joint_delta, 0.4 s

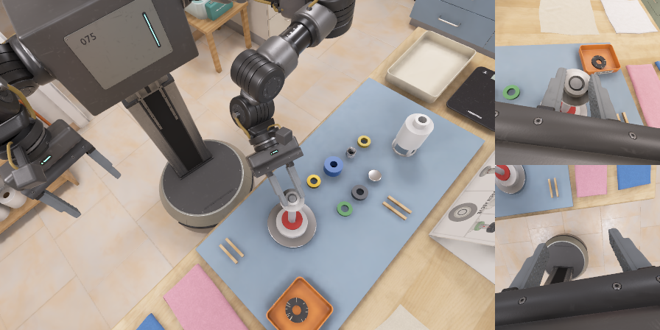R joints 144 30 -114 114 -69 30 -21, 486 -198 402, 25 7 -96, 26 -97 0, 80. L joints 93 25 -92 110 -68 -52 -25, 654 108 229, 83 -14 -55, -17 -99 0, 30. Torso joints 799. Base. Camera 831 -43 840, -44 17 -88, 57 81 -12

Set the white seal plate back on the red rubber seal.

L492501497498512493489494 B500500500
